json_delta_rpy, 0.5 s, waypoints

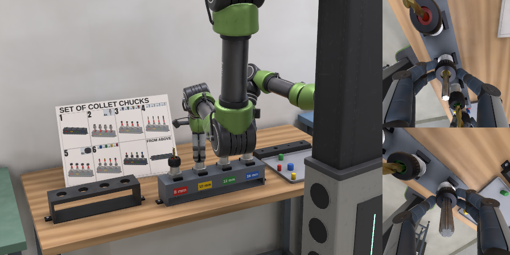R 470 -98 969, 0 0 -100, 60 -80 0, 36, tips 0 -27 146, 12 26 147, -12 26 147. L 497 79 968, 0 0 -100, 86 -51 0, 37, tips 0 28 146, 12 -26 147, -12 -26 147. Base. Camera -957 954 1690, 81 -47 -35, -51 -86 -3

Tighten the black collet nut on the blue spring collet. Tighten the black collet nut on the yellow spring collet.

{"right": {"position": {"x": 0.5, "y": -0.3, "z": -0.4}, "rotation": {"roll": -0.3, "pitch": -0.3, "yaw": -34.5}, "grip": 0.14, "thumb": {"thumb_x": 0.0, "thumb_y": 14.3, "thumb_z": -4.7}, "index": {"index_x": 0.0, "index_y": -10.4, "index_z": -3.3}, "middle": {"middle_x": 0.0, "middle_y": -12.7, "middle_z": -4.2}}, "left": {"position": {"x": -0.9, "y": -0.4, "z": -1.0}, "rotation": {"roll": 0.0, "pitch": 0.2, "yaw": -34.4}, "grip": 0.15, "thumb": {"thumb_x": 0.0, "thumb_y": -14.1, "thumb_z": -4.4}, "index": {"index_x": 0.0, "index_y": 9.7, "index_z": -2.5}, "middle": {"middle_x": 0.0, "middle_y": 10.9, "middle_z": -3.5}}, "base": {"forward": -0.1, "left": -0.1, "turn_left": 0.0}}
